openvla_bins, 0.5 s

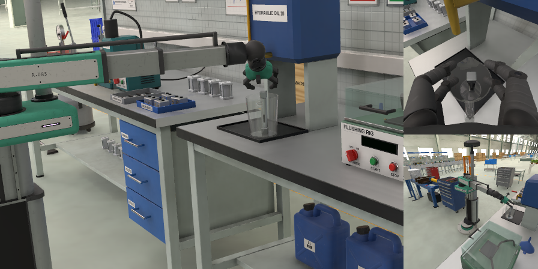R 218 -190 2372, 19 33 92, 98 -2 -19, 50, tips 18 -33 147, 18 33 147, -18 33 147, -18 -33 147. Camera 610, -7 -97 -24

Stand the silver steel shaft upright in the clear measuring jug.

111 119 85 153 136 125 102 128 128 128 128 128 128 128 128 128 128 128 128
